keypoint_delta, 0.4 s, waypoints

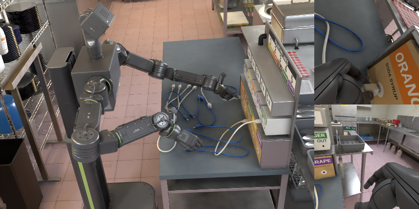R 75 965 1148, 38 82 44, 76 0 -65, 18, tips 12 18 105, 13 60 105, 6 37 62, -8 34 55, -18 33 50. L 343 1127 1716, 84 45 -30, -2 -53 -85, 2, tips 9 -31 103, 13 -53 106, 5 -38 52, -8 -36 48, -19 -35 43. Base. Camera 1178, -5 55 83, 100 9 0

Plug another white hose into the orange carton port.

R504502500503500497496500503t500500500i500500500m500500500r500500500l500500500 L501503500500504504500499496t509463477i510542472m500500500r500500500l500500500 B500500500
